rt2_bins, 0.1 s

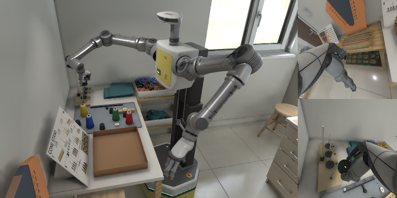R 600 -471 208, 14 -16 -98, -75 -66 0, 33, tips 13 15 134, 17 83 135, 7 47 73, -11 45 65. L 378 618 213, 0 0 -100, -92 -40 0, 104, tips 9 10 133, 25 -112 135, 6 -113 135, -11 -113 131. Base. Camera 784 1188 948, -37 -79 -49, -91 42 2

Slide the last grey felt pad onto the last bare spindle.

0 134 125 122 128 128 129 209 128 128 128 128 128 128 128 128 128 128 128 128 128 128 128 128 128 128 0 128 128 128 128 128 128 128 128 128 128 128 128 128 128 128
